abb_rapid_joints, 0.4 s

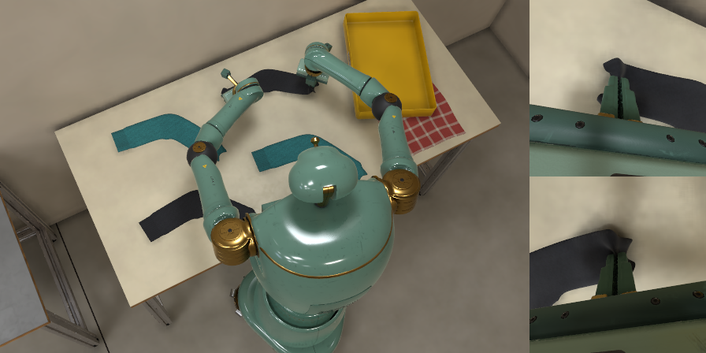R joints 84 23 -80 58 100 -100 102, 645 -219 844, 10 -8 -99, -59 -80 0, 3. L joints 83 6 -87 58 68 -86 103, 684 71 844, 51 16 -85, 31 -95 1, 3. Torso joints 280. Base. Camera -322 335 2679, 34 -14 -93, -30 -95 3
T_ROB_R: MoveAbsJ [84.0,23.5,-80.1,58.1,99.6,-99.7,101.7], vmax, fine, tool0;
T_ROB_R: g_MoveTo 3.2;
T_ROB_L: MoveAbsJ [82.7,6.2,-86.7,58.1,68.2,-86.3,102.6], vmax, fine, tool0;
T_ROB_L: g_MoveTo 3.0;
Set_torso [279.9];
Set_base [0.0,0.0,0.0];

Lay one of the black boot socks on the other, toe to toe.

T_ROB_R: MoveAbsJ [92.2,27.2,-80.5,71.8,111.7,-112.9,116.9], vmax, fine, tool0;
T_ROB_R: g_MoveTo 0.0;
T_ROB_L: MoveAbsJ [89.4,15.5,-83.0,76.5,79.6,-102.3,111.0], vmax, fine, tool0;
T_ROB_L: g_MoveTo 0.4;
Set_base [-0.2,0.0,0.0];
